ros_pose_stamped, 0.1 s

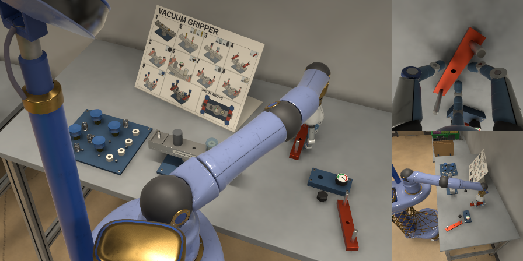R 603 -340 21, 0 0 -100, -26 -96 0, 48, tips 0 -36 146, 25 16 146, -25 16 146. Base. Camera -602 -137 1145, 73 9 -68, 13 -99 1
pose: {position: {x: 0.6026, y: -0.3403, z: 0.0214}, orientation: {x: -0.991, y: 0.133, z: 0.001, w: 0.001}}
gripper: {position: 0.0476}
thumb: {thumb_x: 0.0000, thumb_y: -0.0360, thumb_z: 0.1464}
index: {index_x: 0.0250, index_y: 0.0161, index_z: 0.1456}
middle: {middle_x: -0.0248, middle_y: 0.0163, middle_z: 0.1458}
base: {forward: 0.0000, left: 0.0000, turn_left: 0.000}

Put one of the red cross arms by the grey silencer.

pose: {position: {x: 0.6025, y: -0.3404, z: 0.0214}, orientation: {x: -0.991, y: 0.133, z: 0.001, w: 0.001}}
gripper: {position: 0.0625}
thumb: {thumb_x: 0.0000, thumb_y: -0.0400, thumb_z: 0.1464}
index: {index_x: 0.0333, index_y: 0.0198, index_z: 0.1462}
middle: {middle_x: -0.0333, middle_y: 0.0199, middle_z: 0.1464}
